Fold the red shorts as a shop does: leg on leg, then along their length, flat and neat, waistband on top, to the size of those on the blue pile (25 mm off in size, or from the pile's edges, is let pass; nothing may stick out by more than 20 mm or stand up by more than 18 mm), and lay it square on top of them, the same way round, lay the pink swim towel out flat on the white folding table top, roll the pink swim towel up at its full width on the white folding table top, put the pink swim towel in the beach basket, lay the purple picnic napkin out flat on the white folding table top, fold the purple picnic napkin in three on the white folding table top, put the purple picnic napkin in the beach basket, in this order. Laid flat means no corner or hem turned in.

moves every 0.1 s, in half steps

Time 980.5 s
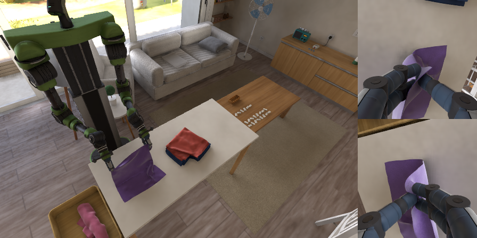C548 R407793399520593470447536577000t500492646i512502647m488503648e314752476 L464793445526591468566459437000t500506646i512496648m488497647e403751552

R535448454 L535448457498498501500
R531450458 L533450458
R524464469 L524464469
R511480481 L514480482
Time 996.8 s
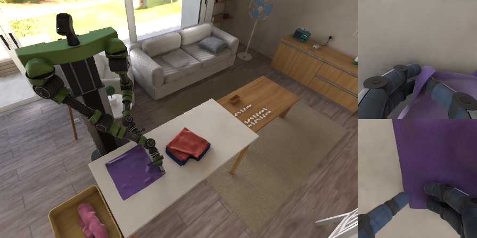C548 R486832416520593469444537574019t500481645i512518647m488517646e390747459 L444831471532588466561453436000t500506646i512496648m488497647e401766583

L493500511
Ri500501500 L491500512
Rm500503501 L491500512
L491500512
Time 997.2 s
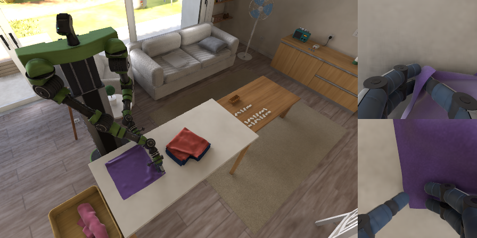C548 R486832416520593469444537574019t500481645i512518646m488517646e390747459 L443831474532588466561453436000t500506646i512496648m488497647e402765584

L491500512
L493500511
hold
Rm500504501
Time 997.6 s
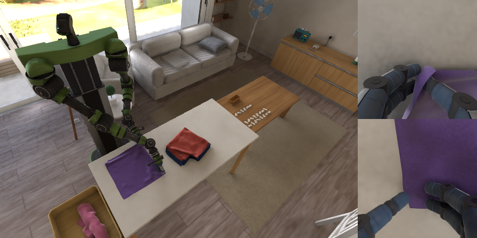C548 R486832416520593469444537574020t500481645i512518646m488517646e390747459 L442831475532588466561453436000t500506646i512496648m488497647e402764586

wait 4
L497500500
hold
Rm500504502 L497500500
hold
hold
L497502502
